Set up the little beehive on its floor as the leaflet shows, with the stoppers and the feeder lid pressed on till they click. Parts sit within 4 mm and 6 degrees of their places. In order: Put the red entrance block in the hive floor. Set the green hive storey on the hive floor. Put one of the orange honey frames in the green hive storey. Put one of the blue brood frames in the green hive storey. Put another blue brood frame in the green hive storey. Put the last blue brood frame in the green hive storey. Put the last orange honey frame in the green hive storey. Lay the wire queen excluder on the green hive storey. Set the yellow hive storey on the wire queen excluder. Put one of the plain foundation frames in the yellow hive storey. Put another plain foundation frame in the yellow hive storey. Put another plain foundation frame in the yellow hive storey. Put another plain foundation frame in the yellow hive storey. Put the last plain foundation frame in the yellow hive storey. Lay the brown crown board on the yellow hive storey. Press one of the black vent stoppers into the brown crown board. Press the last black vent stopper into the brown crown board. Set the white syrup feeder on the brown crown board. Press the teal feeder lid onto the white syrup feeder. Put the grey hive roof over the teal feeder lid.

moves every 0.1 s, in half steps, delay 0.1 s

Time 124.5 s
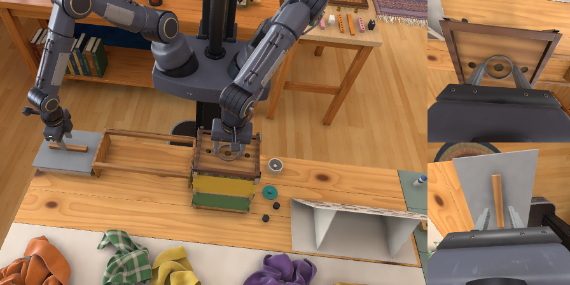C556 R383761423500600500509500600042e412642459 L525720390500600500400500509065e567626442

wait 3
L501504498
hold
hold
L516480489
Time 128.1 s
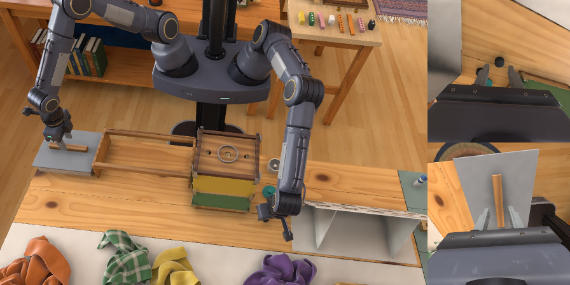C556 R383761422500600500509500600042e412642459 L563777363496597524401500483042e574676412

L500526493
hold
hold
L502502497500500500471
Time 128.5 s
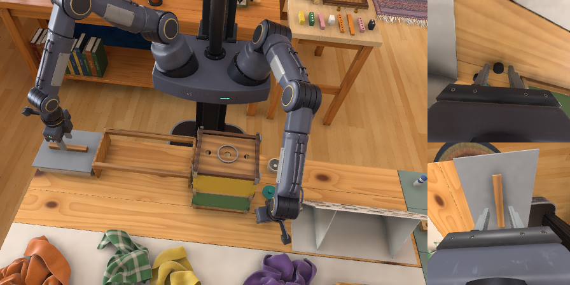C556 R383761422500600500509500600042e412642459 L563780363496597524401500483042e574680411

hold
hold
L500504496
hold
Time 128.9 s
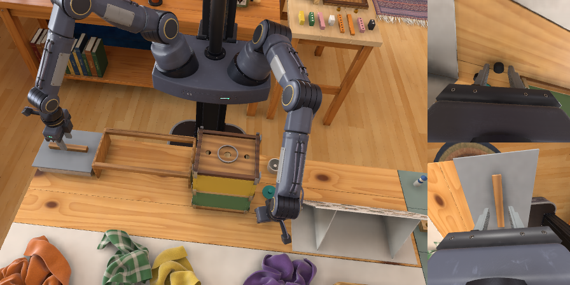C556 R383761422500600500509500600042e412642459 L563780363496597524401500483035e574680411

hold
hold
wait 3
L501472498e517458511
L501438498
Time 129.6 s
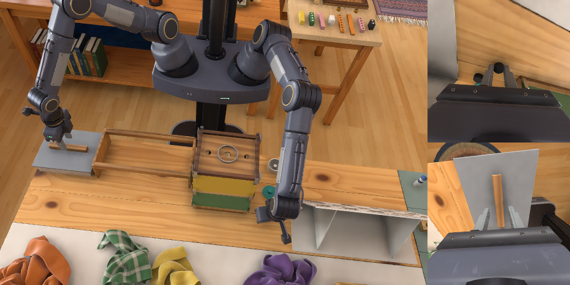C556 R383761422500600500509500600042e412642459 L563780363496597524401500483023e574680411

L501408498
L498398499
L500388496
L500384496
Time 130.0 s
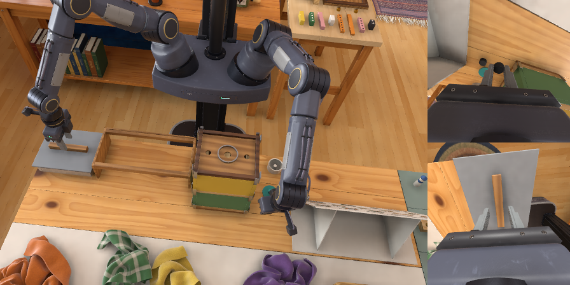C556 R383761422500600500509500600042e412642459 L563760363496597524401500483023e576668414

L503384495
L502388497
L498388499
L489388502
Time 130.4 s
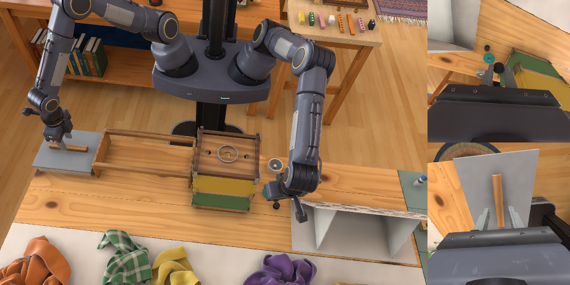C556 R383761422500600500509500600042e412642459 L563736363496597524401500483023e576655419

L477392506
L466404512500498500500
L460428517500486500500
L458454521502474501500
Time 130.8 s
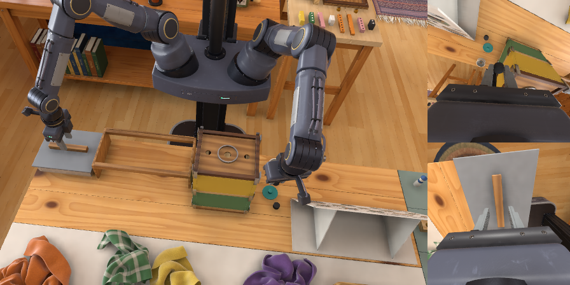C556 R383761422500600500509500600042e412642459 L557714366495597523402500482023e574645425

L455472521502464501500
L452480519502462501500
L445488522500462500500
L442494524500462500500
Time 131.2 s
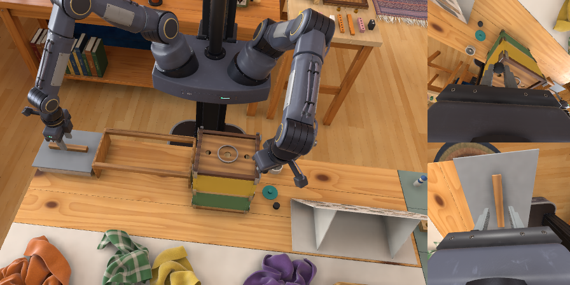C556 R383761422500600500509500600042e412642459 L546708372489597522410500455023e571637431

L434498529500460500500
L431502529502460501500
L435504532502462501500
L436506533500462500500
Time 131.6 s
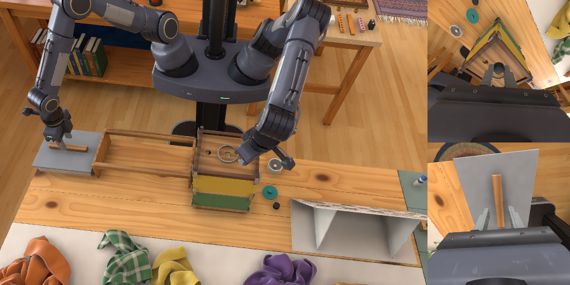C556 R383761422500600500509500600042e412642459 L534707378484597519424500435023e569632435

L437506531500460500500
L441508526500460500500
L448510521500460500500
L454512520500462500500
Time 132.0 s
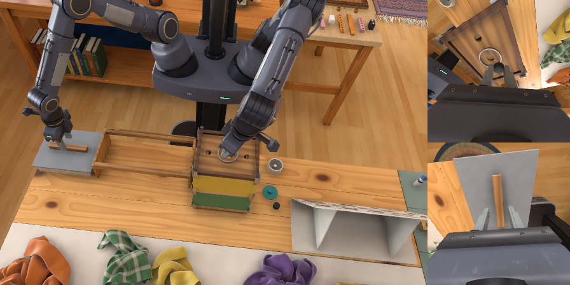C556 R383761422500600500509500600042e412642459 L522708384480597513445500416023e565627440

L451520521500466500500
L447526520502474501500
L458534518500486500500
L472538513
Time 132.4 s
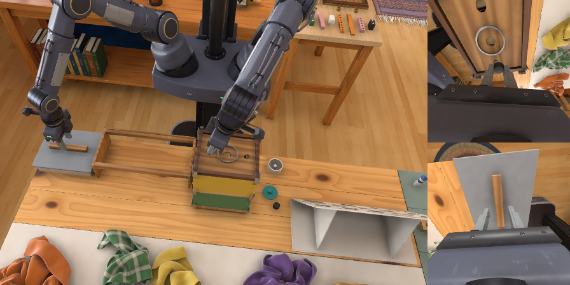C556 R383761422500600500509500600042e412642459 L511712389478597509464501407023e561625443

L488528507
hold
hold
hold
L504510498502500501500
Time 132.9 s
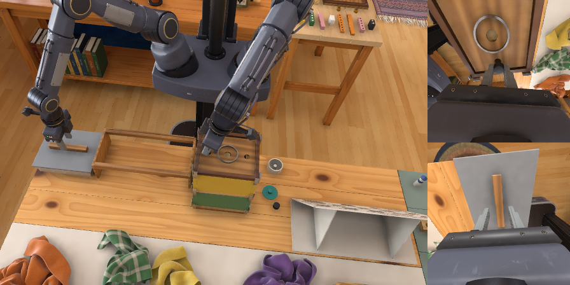C556 R383761422500600500509500600042e412642459 L509716391478597508465500406023e558625443

L506516499
L506518499501500503500
L503516499
L501516498
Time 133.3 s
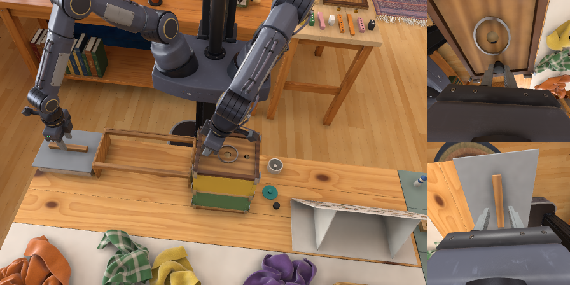C556 R383761422500600500509500600042e412642459 L509718391477597509465500406023e559626442

L501518498
hold
hold
L499506497501500498515
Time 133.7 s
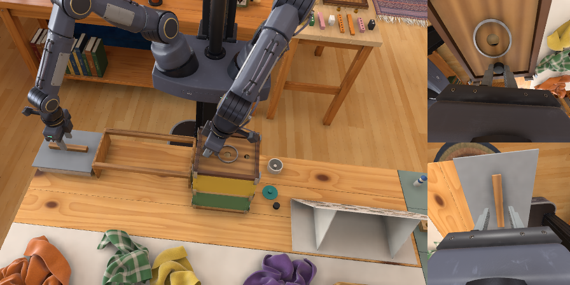C556 R383761422500600500509500600042e412642459 L510720391476597508465500406023e559626442

L499502497501500498511
hold
L502496497
L510472495
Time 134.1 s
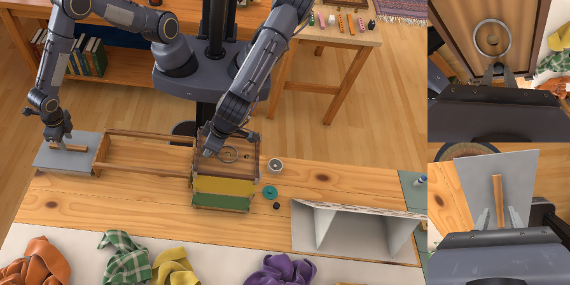C556 R383761422500600500509500600042e412642459 L509720391477597509465500406031e558626442

L523446491500500500509
L555442481498504496500
L588460474495510492500e549482527
L610486469495514490500
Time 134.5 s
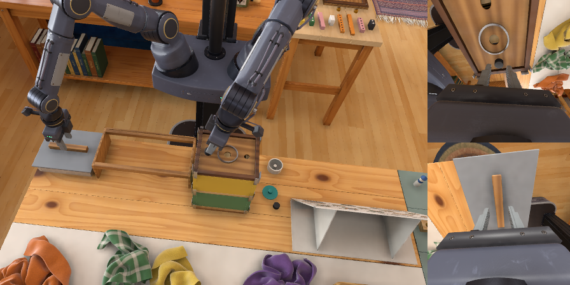C556 R383761422500600500509500600042e412642459 L514711390478597508464500407037e562624445

L619502470494516487500
L620514468494514487500
L615518469496514488500
L615522469495514490500
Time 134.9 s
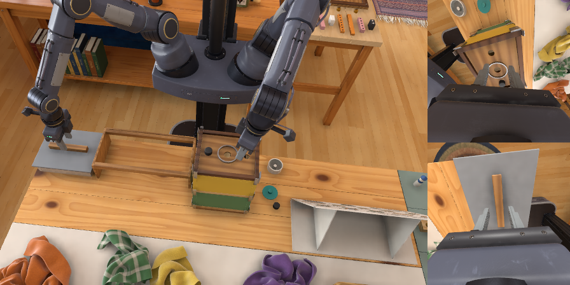C556 R383761422500600500509500600042e412642459 L538709384487599506455499411043e570623446

L614528471494514487500
L613544473493514486500
L602562475493514486500
L583584477494510491500
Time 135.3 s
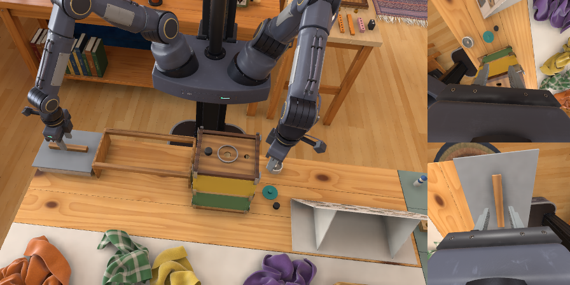C556 R383761422500600500509500600042e412642459 L561715379496600503446500416043e576625445

L561600482
L537612486
L520620491
L506620494
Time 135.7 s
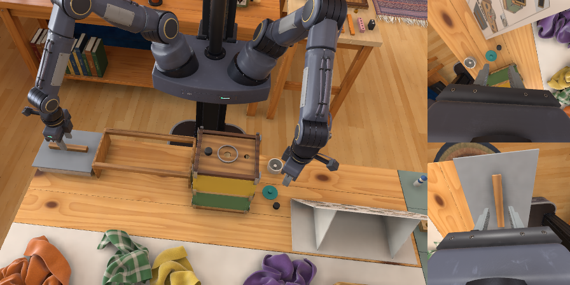C556 R383761422500600500509500600042e412642459 L574733376500600500442500418043e579632438

L500614496
L500616496500500500500
L503614495
L503596495
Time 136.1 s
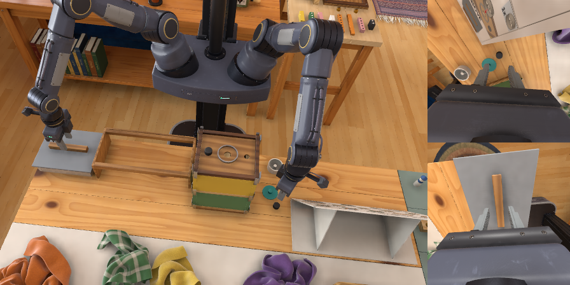C556 R383761422500600500509500600042e412642459 L575757375500600500442500418043e579644427

L502570497
L499536497
hold
hold
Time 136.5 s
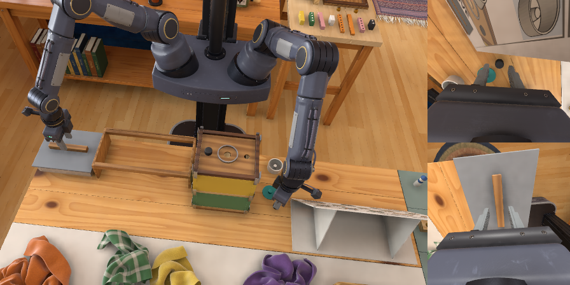C556 R383761422500600500509500600042e412642459 L575772375500600500442500418043e578653421

hold
L498522496
L497542498501500498500
L497550498
